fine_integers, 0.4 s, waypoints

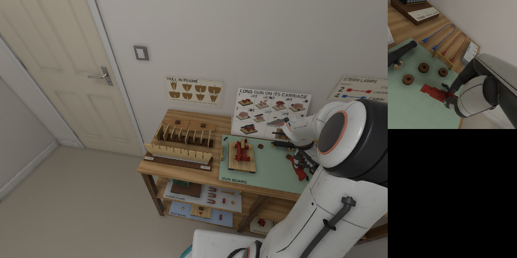R 508 -291 879, 0 1 -100, 1 -100 -1, 0, tips 21 55 176, 23 80 177, 9 64 89, -14 61 80, -31 60 72. Base. Camera 23 166 1538, 71 9 -70, 13 -99 0
50802,-29136,87902,-31325,-164,-71,0,2105,5496,17597,2279,8022,17742,922,6371,8912,-1414,6082,7967,-3132,5964,7224,0,0,0

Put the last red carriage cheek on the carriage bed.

55994,-13688,90186,-29534,938,4,0,2307,7334,16970,2564,6296,17085,914,6363,8885,-1477,6038,7970,-3081,5967,7242,-7,-2,-2
